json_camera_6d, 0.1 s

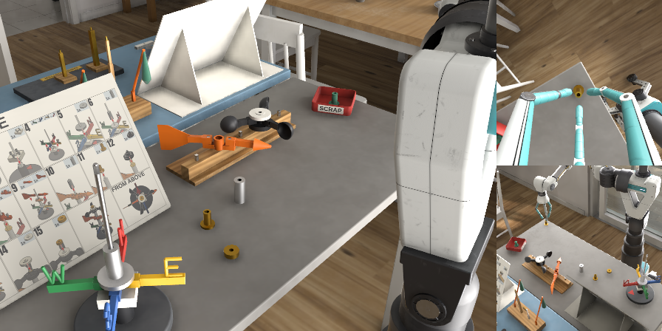R 472 -114 1365, 0 83 55, -22 54 -81, 36, tips 0 -24 199, 21 12 200, -21 12 199. Base. Camera 1462, 0 -83 -55
{"arm": {"position": [0.472, -0.114, 1.365], "rotation": [0.975, 0.125, -0.185, -0.223, 0.538, -0.813], "gripper": 0.036, "thumb": [0.000, -0.024, 0.199], "index": [0.021, 0.012, 0.200], "middle": [-0.021, 0.012, 0.199]}, "base": [0.000, 0.000, 0.000]}

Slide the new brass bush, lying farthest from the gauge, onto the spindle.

{"arm": {"position": [0.468, -0.094, 1.379], "rotation": [0.975, 0.124, -0.186, -0.223, 0.538, -0.813], "gripper": 0.035, "thumb": [0.000, -0.024, 0.199], "index": [0.021, 0.012, 0.200], "middle": [-0.021, 0.012, 0.199]}, "base": [0.000, 0.000, 0.000]}
